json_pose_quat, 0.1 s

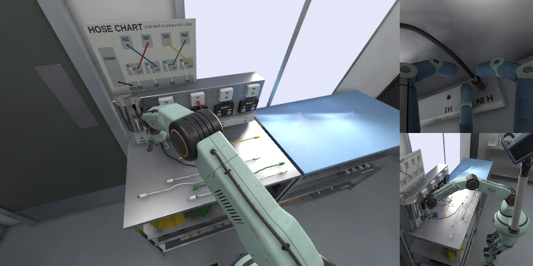R 650 251 49, 25 -6 -97, 83 53 19, 30, tips 0 -23 133, 19 12 133, -20 12 133. Base. Head -15 45. Camera 50 189 696, 68 -18 -71, -26 -97 0
{"arm": {"position": [0.650, 0.251, 0.049], "rotation": [0.127, 0.485, 0.864, 0.036], "gripper": 0.030, "thumb": [0.000, -0.023, 0.133], "index": [0.019, 0.012, 0.133], "middle": [-0.020, 0.012, 0.133]}, "base": [0.000, 0.000, 0.000], "head": [-0.262, 0.784]}

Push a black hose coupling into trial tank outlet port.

{"arm": {"position": [0.649, 0.250, 0.049], "rotation": [0.126, 0.485, 0.864, 0.035], "gripper": 0.028, "thumb": [0.000, -0.022, 0.133], "index": [0.019, 0.011, 0.133], "middle": [-0.020, 0.011, 0.133]}, "head": [-0.264, 0.784]}
